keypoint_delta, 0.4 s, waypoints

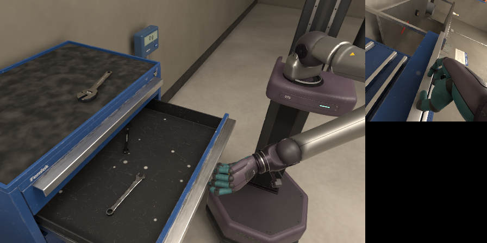R 108 596 515, -86 34 38, -40 0 -92, 23, tips 17 20 106, 17 73 107, 6 44 74, -10 41 66, -21 39 60. Camera 659, 3 61 79, 100 -5 0

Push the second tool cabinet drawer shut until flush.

R387500548502502504498501496t499500501i500500501m500500500r500499499l500500500
